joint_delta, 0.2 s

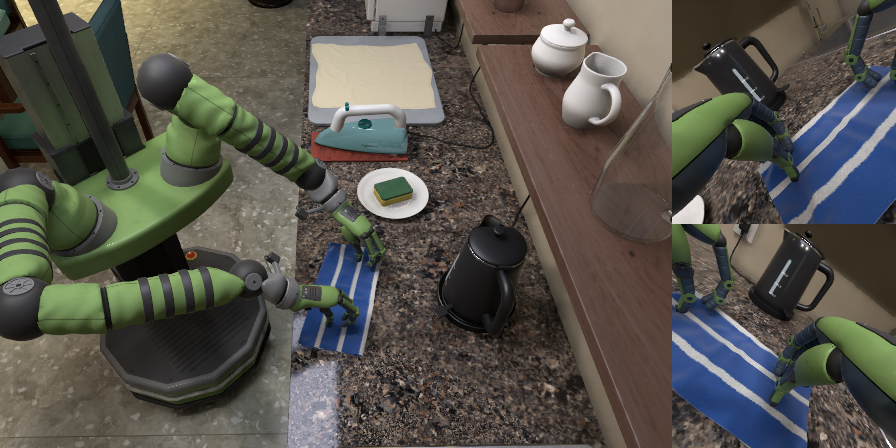R joints 18 70 57 95 60 -31 -127, 717 98 23, 22 21 -95, 69 65 31, 22, tips 14 22 147, 23 60 144, 6 59 144. L joints -53 60 -73 127 -28 -38 55, 646 271 23, 30 5 -95, -94 -14 -31, 21, tips 15 -23 147, 23 -59 143, 6 -60 143. Torso joints 480. Camera 1096 -303 991, -45 47 -76, 72 70 1

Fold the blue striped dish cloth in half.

R503513517536416425606504t501495500i500500500m500500500 L545482509480444454480501t499505499i500500500m500500500
